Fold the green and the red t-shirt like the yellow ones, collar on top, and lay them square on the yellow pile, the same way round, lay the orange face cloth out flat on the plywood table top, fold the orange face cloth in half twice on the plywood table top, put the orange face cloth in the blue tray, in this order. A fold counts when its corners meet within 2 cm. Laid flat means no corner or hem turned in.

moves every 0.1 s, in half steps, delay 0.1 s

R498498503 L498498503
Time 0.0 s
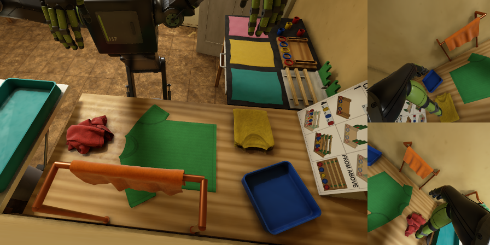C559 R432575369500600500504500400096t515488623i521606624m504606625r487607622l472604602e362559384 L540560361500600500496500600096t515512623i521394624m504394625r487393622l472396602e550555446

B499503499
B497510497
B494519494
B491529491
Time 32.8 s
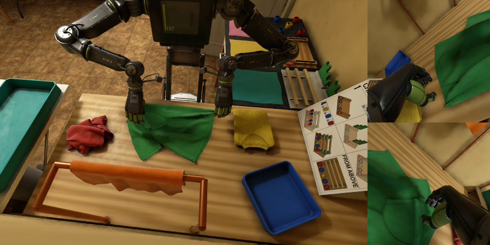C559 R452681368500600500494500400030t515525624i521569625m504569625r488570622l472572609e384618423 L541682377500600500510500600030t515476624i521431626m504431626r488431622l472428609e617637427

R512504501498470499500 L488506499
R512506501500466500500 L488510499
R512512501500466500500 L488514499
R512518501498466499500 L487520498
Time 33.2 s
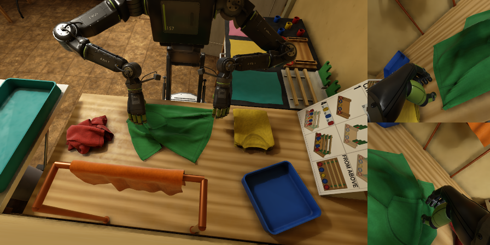C559 R455683368500600500517500402030t515525624i521569625m504569625r488570622l472572609e383616424 L539684377500600500510500600030t515476624i521431626m504431626r488431622l472428609e614640426

R510524500498468499500 L486528500e486514492
R507532500500474500500 L489536502
R507534500500482500500 L492538501500500500500
R504530501500490500500 L496534502
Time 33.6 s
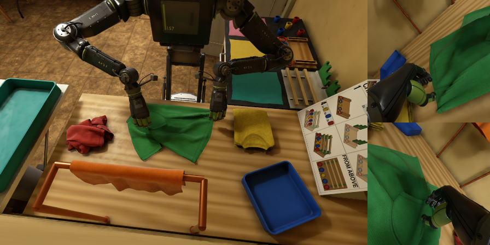C559 R457689367500600500538500408030t515525624i521569625m504569625r488570622l472572609e383618424 L536691376500600500510500600030t515476624i521431626m504431626r488431622l472428609e612644425

R503522502500494500500 L499524502
L499512502
hold
R499498502
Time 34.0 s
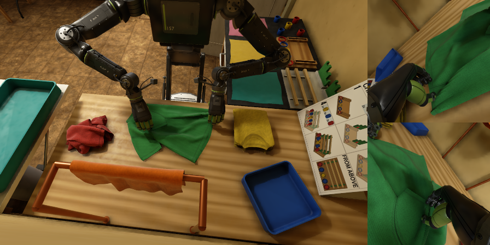C559 R458694367500600500542500409030t515525624i521569625m504569625r488570622l472572609e384619424 L536696376500600500510500600030t515476624i521431626m504431626r488431622l472428609e611645426

hold
hold
R500500500 L502500501
R502502501 L500502503
R500504503 L499504502
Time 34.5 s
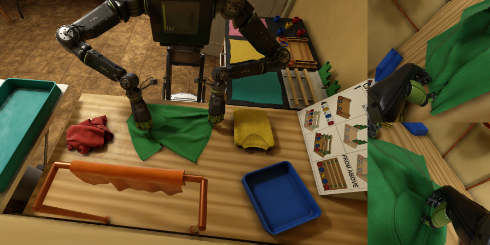C559 R458694367500600500542500409030t515525624i521569625m504569625r488570622l472572609e384620424 L536696376500600500510500600030t515476624i521431626m504431626r488431622l472428609e611645426

R499504502 L499504502
R499504502 L500504503
R500504503 L500504503
R500504503 L500504500
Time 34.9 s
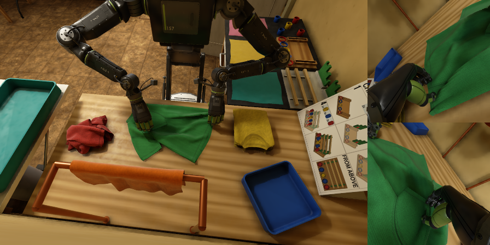C559 R457695367500600500542500409030t515525624i521569625m504569625r488570622l472572609e384620424 L536697376500600500510500600030t515476624i521431626m504431626r488431622l472428609e611646427

R499504502 L499504502
R500504500 L500504503
L500504503
R500500503
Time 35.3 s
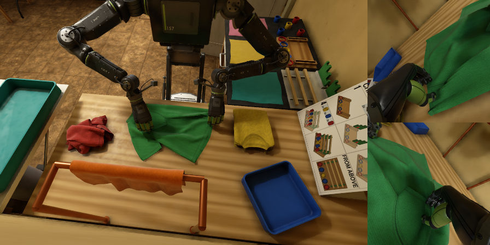C559 R458696367500600500542500409030t515525624i521569625m504569625r488570622l472572609e384621424 L536698376500600500510500600030t515476624i521431626m504431625r488431622l472428609e611646427

hold
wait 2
R499500502
R499502502 Li499499500
R500504500 L500504503m500499500
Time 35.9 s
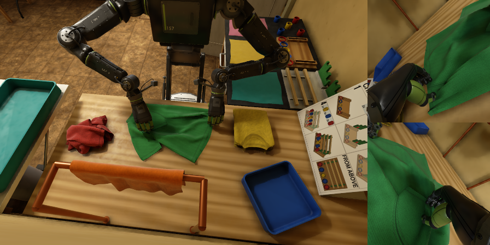C559 R457697367500600500542500409030t515525624i521569625m504570625r488570622l472572609e384621424 L536698376500600500510500600029t515476624i521431626m504431625r488431622l472428609e611646427

R502504501
R500504503
hold
Rt500499500 Li500499500
